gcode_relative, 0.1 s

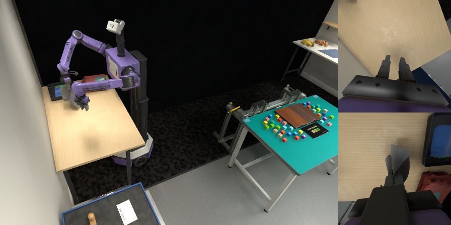R 500 -136 1026, 0 0 -100, 1 -100 0, 6. L 484 277 1096, -11 -12 -99, -64 77 -3, 26. Base. Camera 761 1651 2219, -47 -60 -65, -83 56 8

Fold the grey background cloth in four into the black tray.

T1 G91 G1 X-1.8 Y2.3 Z6.6 A0.0 B0.0 C2.1 S5.1
T2 G91 G1 X-0.6 Y-2.0 Z-0.2 A-1.5 B1.7 C2.3 S26.1
